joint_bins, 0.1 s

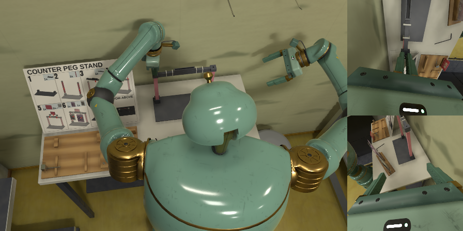R joints 77 50 -70 70 -78 94 70, 543 -237 230, -4 82 -57, 100 5 0, 110. L joints 70 31 -46 92 141 -165 -148, 518 216 231, 0 0 -100, -100 -2 0, 7. Torso joints 357. Base. Camera -277 90 1232, 51 3 -86, 6 -100 0

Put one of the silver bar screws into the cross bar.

128 128 128 128 128 128 128 255 128 128 128 128 128 128 128 0 128 128 128 128
